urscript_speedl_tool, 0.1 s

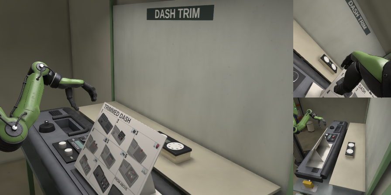R -258 337 1104, 46 89 -6, 77 -36 53, 63, tips 15 8 124, 21 85 125, 4 86 125, -12 87 122. Base. Camera 1505, 0 27 96, 100 -1 0

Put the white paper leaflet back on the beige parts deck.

speedl(in_tool([-0.162, 0.108, -0.017, 0.39, -0.58, -0.13]), a=5)
rq_move(88)
set_thumb([0.000, 0.000, 0.000])
set_index([0.000, 0.000, 0.000])
set_middle([0.000, 0.000, 0.000])
set_ring([0.000, 0.000, 0.000])
set_base([0.000, 0.000, 0.00])
